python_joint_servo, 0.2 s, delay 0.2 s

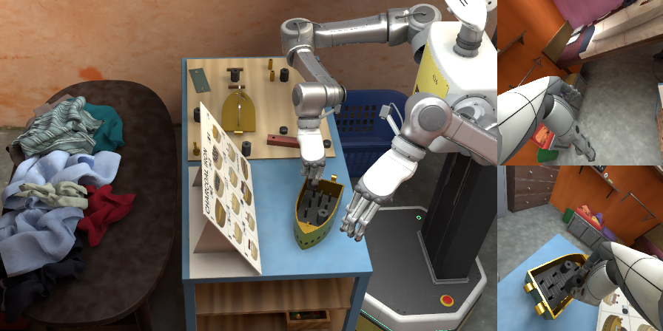R joints 78 24 -68 113 75 -61 13, 473 182 133, 0 -1 -100, -3 100 -1, 12, tips 15 31 134, 16 70 135, 7 49 68, -11 47 60. L joints 54 117 -24 109 91 -91 57, 460 604 466, 0 0 -100, -77 -64 0, 104, tips 9 10 133, 25 -112 135, 7 -113 135, -11 -113 131. Torso joints 629. Base. Camera 797 1433 1446, -8 -70 -71, -100 8 3
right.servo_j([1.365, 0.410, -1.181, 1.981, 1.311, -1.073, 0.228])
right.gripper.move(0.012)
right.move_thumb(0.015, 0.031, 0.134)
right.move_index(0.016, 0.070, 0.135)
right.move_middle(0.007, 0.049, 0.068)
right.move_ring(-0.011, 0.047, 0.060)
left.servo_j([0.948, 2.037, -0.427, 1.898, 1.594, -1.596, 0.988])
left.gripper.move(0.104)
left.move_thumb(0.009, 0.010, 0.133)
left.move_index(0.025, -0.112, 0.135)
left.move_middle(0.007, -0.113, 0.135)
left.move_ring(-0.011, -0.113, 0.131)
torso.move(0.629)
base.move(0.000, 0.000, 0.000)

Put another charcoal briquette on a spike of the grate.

right.servo_j([1.340, 0.362, -1.216, 1.947, 1.247, -1.050, 0.238])
right.gripper.move(0.000)
right.move_thumb(0.014, 0.048, 0.129)
right.move_index(0.019, 0.052, 0.129)
right.move_middle(0.007, 0.048, 0.068)
right.move_ring(-0.011, 0.046, 0.061)
left.servo_j([0.949, 2.038, -0.427, 1.899, 1.595, -1.595, 0.989])
